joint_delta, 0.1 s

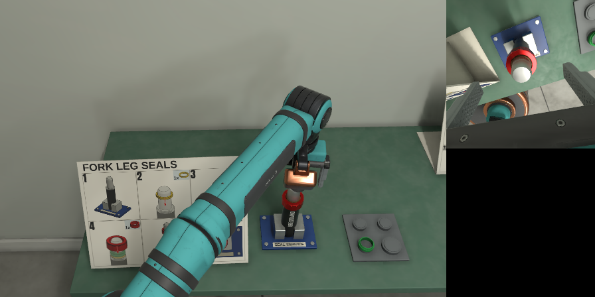R joints -43 5 85 0 91 151, 530 439 234, 0 0 -100, 95 -31 0, 110. Base. Camera 245 -181 1041, 12 68 -72, 98 -19 -2

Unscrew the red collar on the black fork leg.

R500501505500495520500 B500500500
